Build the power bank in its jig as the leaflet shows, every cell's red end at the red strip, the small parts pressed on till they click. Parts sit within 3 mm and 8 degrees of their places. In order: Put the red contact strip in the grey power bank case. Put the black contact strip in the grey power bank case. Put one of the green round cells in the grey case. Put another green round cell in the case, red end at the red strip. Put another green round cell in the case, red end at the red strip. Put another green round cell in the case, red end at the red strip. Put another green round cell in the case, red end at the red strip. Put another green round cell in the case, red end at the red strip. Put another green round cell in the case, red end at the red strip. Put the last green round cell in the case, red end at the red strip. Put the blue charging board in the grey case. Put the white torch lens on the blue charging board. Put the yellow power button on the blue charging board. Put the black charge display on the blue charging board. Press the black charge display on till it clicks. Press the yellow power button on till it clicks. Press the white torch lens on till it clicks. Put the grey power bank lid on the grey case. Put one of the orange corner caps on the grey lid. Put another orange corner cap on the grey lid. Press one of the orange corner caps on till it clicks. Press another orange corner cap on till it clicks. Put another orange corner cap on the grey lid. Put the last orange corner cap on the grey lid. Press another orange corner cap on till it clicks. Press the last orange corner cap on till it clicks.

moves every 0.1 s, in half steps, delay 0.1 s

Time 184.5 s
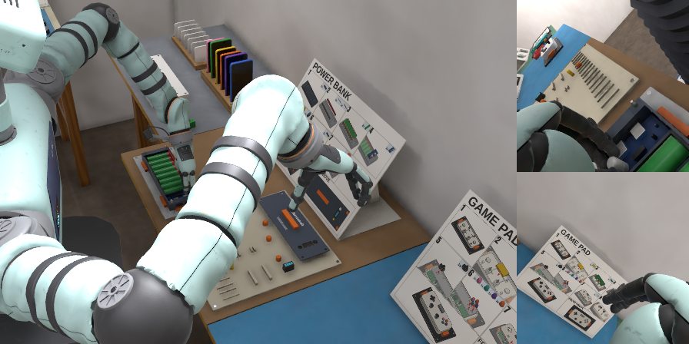C540 R523641407500600500597500524081t513490603i518589604m503589605e471613334 L454756546501600500456500590008t513472604i520449605m506453605e407651567

Lt500506500i500494500m500490500
Lt500506500
Lt500506500
Lt500506501m500494501
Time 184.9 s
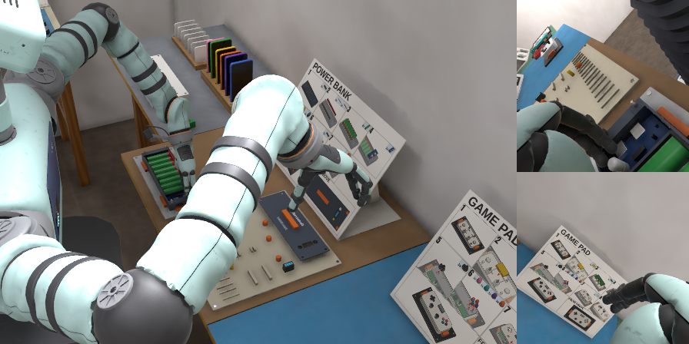C540 R523641407500600500597500524081t513490603i518589604m503589605e471613334 L454755546501600500456500590016t513475604i520443605m506448604e407650567

Lt499507501m500493501
Lt499507501m500492501
Lt499507501m500492502
Lm500491502
Lt499507502m500491503
